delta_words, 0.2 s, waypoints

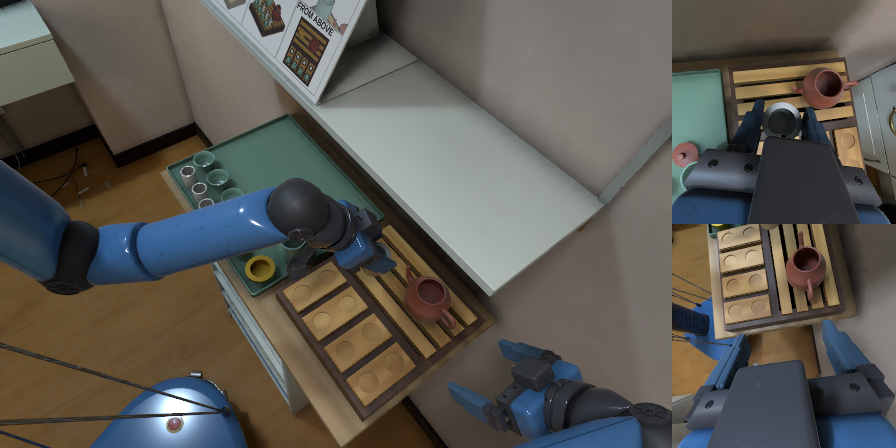R 240 614 174, -38 76 52, 81 0 59, 94. L 104 624 373, 58 79 21, 33 0 -94, 49. Base. Camera 778, 4 83 56, 100 -5 0

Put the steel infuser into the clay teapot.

R right 0 L right 29 up 3 near 14 ccw 4 close 3 B500500500
